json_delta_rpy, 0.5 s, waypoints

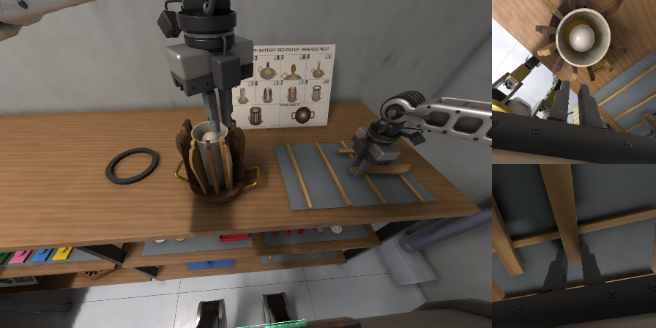R 429 -384 29, 0 0 -100, -100 2 0, 20. L 385 16 253, 0 0 -100, 54 -84 0, 14. Base. Head -5 48. Camera 119 -7 429, 67 -6 -74, -9 -100 0

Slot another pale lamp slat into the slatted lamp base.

{"right": {"position": {"x": -3.1, "y": 18.5, "z": 42.2}, "rotation": {"roll": -1.3, "pitch": 4.8, "yaw": -10.4}, "grip": 0.00}, "left": {"position": {"x": -1.2, "y": 0.6, "z": 10.7}, "rotation": {"roll": 3.3, "pitch": 2.5, "yaw": 16.9}, "grip": 0.33}, "base": {"forward": 0.1, "left": 0.0, "turn_left": 0.0}}
